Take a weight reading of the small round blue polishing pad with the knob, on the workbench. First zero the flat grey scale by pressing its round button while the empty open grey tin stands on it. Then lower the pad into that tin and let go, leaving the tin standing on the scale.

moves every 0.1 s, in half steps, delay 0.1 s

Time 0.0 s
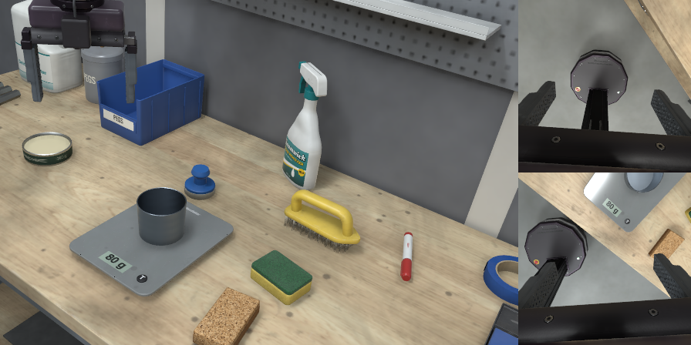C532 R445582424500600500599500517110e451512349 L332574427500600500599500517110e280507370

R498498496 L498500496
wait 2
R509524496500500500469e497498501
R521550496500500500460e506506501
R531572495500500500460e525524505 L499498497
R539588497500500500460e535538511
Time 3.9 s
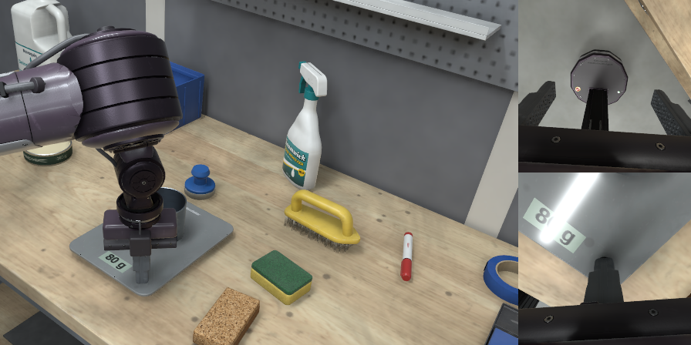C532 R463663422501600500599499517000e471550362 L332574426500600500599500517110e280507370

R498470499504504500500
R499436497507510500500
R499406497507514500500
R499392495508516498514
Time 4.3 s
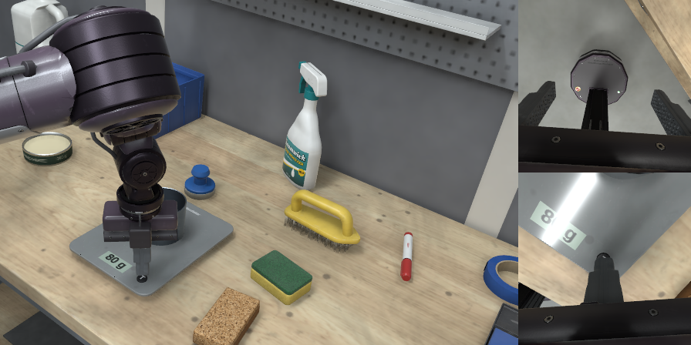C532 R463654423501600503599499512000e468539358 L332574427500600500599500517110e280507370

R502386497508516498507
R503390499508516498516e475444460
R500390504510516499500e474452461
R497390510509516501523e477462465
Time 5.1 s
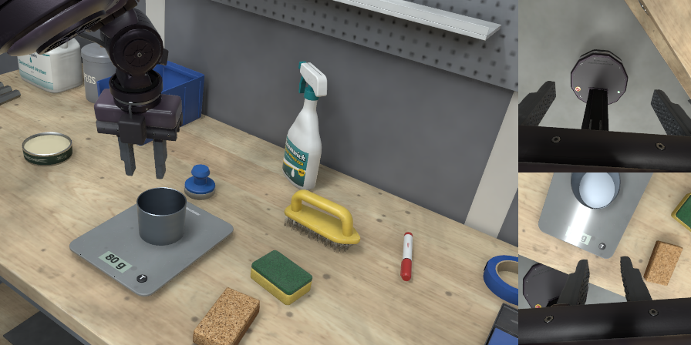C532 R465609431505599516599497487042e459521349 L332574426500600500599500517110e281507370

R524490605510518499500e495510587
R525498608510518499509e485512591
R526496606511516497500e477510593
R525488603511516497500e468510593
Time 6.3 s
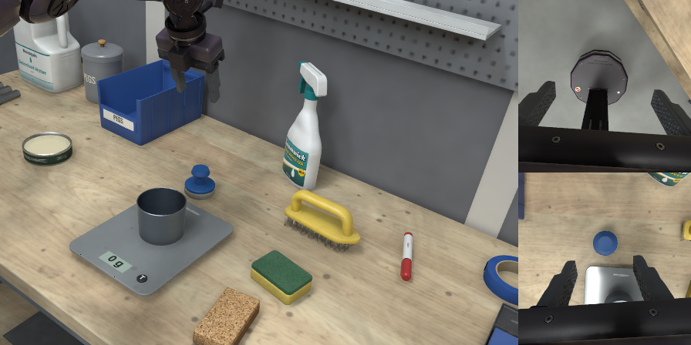C532 R478608494516594529589499454064e440534399 L332574427500600500599500517110e280507370

hold
hold
hold
hold
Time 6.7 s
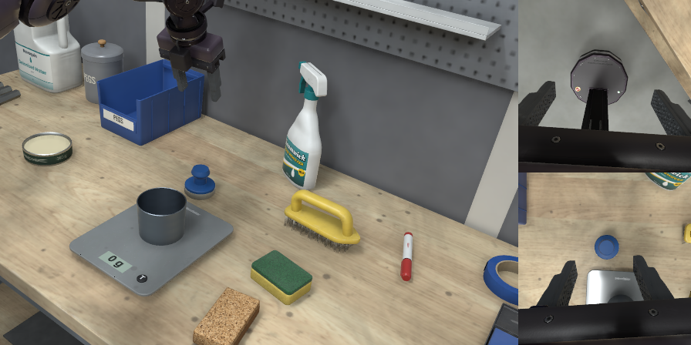C532 R478608494515594530589500455064e440534398 L332574426500600500599500517110e280507370

R497498498
R496498495
hold
hold
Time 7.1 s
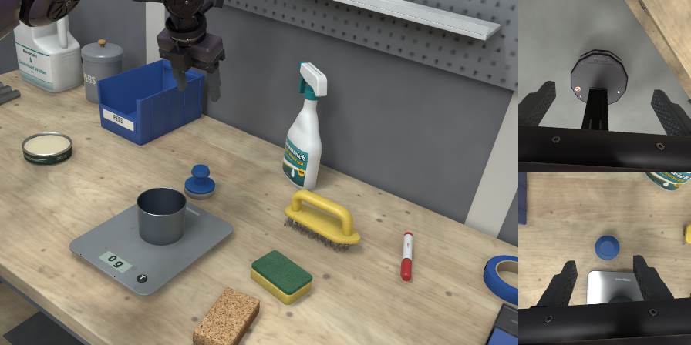C532 R478608494515594530589500455064e440534398 L332574427500600500599500517110e280507370

hold
hold
R498500496 L498502496
R498510496e493518508 L498512496e505514503
R498522496e493532508 L498524496e507528504
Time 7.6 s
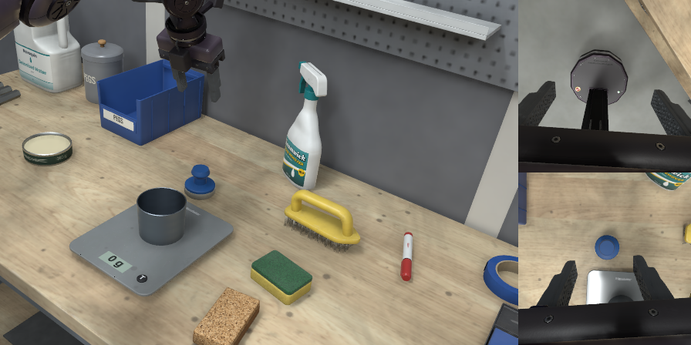C532 R478608494515594530589500455064e440535398 L332575427500600500599500517110e280508370

R498534496e495544509 L498536496e507540504
R498544496e498550508 L498546496e503546507
R498548496e498552508 L498550496e502548508
R498544496e496550507 L497546498e503546507
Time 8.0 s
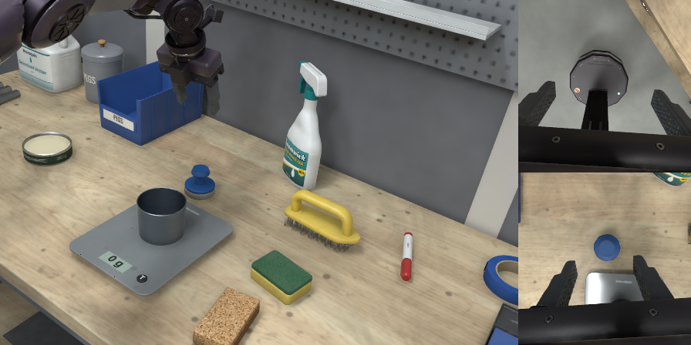C532 R478617494515594530589500455064e440544399 L332584427500600500599500517110e279517371

R496540495e496548507 L497540498e505542503
R496534495e496546507 L498536496e508540502
R499532495e495546509 L499536495e508540502
R499536495e495548509 L498538496e507542504
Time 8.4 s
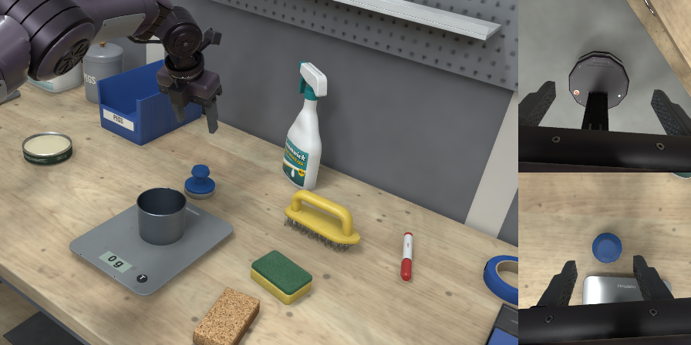C532 R478627494515594530589500455064e440553398 L332593427500600500599500517110e279526371

R498538496e495548509 L498538496e507542504
R498536496e493546508 L498538496e508540502
R498536496e493546508 L498538496e508542502
R498538496e495548509 L498540496e507544504
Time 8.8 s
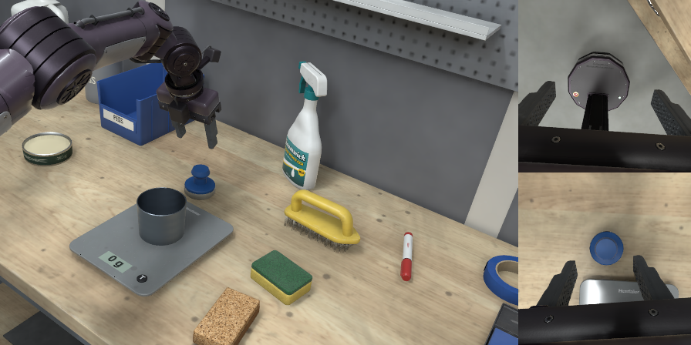C532 R478636494515594530589500455064e440562398 L332602427500600500599500517110e279535371

R498538496e496548507 L499540497e507544504
R498534496e496548507 L498538499e508542502
R498526496e493544508 L498528496e513538498
R498514496e493532508 L498516496e511526497
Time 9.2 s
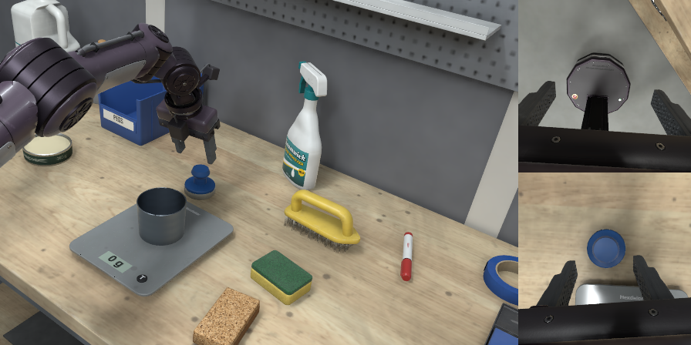C532 R478644494515594530589500455064e440571398 L332610427500600500599500517110e280544371

L498504496
hold
hold
hold
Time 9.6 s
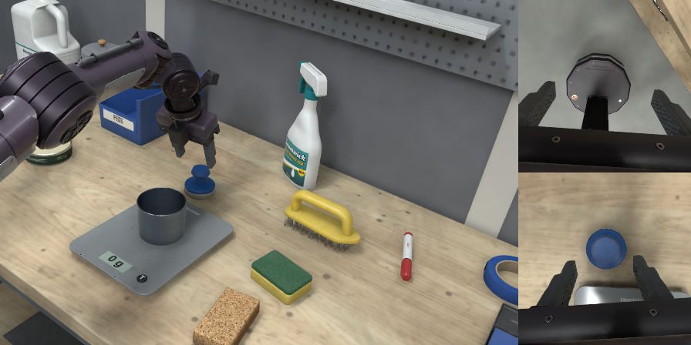C532 R478645494515594530589500455064e440572398 L332611427500600500599500517110e280545370

hold
R504516505
R509532512
R511542513
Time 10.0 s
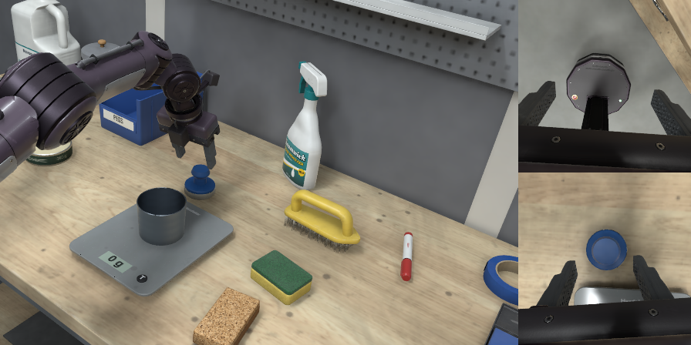C532 R479648495515594530589500455064e439575401 L331611427500600500599500517110e280545370

R510540511
R506532506
R503520502
R500508500
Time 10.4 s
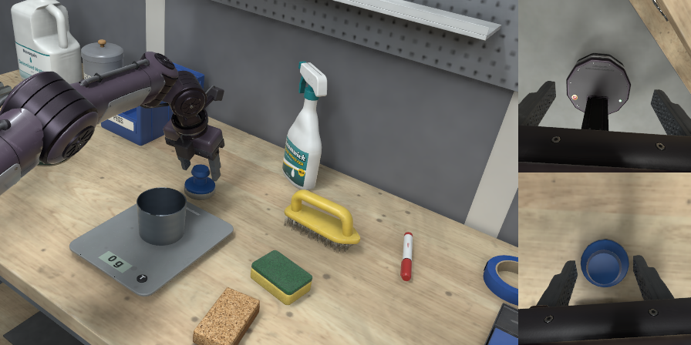C532 R481656498515594530589500455064e438581404 L332612427500600500599500517110e280545370

R498500496
hold
R499498495501502498460
R498498496501502498460
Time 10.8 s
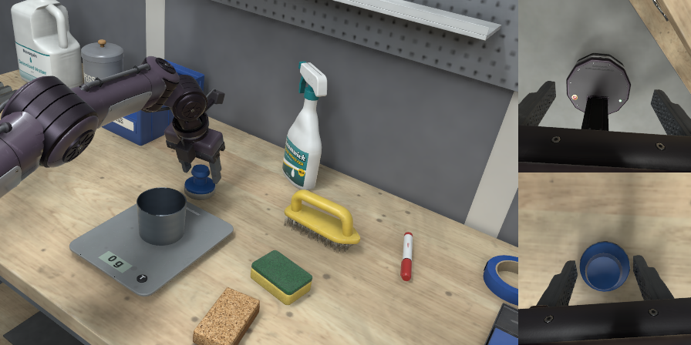C532 R481657498516594530589500454064e438582404 L332611427500600500599500517110e280545370

R498498496500500500460
hold
hold
R496496495500500500460
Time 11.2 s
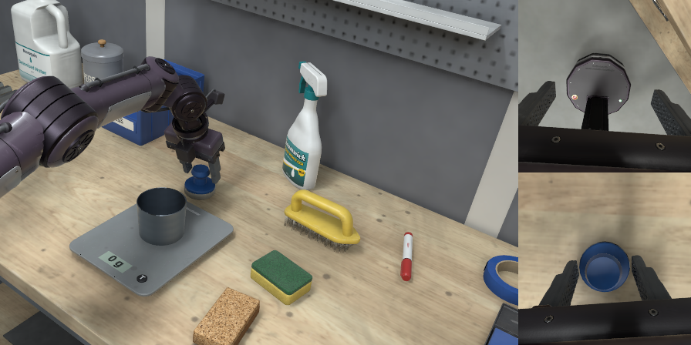C532 R481657499516594530589500454046e438582404 L332612427500600500599500517110e280545370

R497496493500500500460
hold
hold
hold
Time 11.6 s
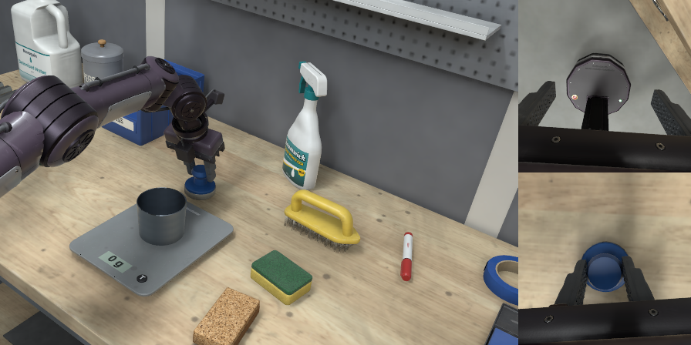C532 R481657498516594530589500454038e438581404 L332612427500600500599500517110e280545370

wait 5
R499496495
hold
hold
hold
R498470496
R496440495
R489412491
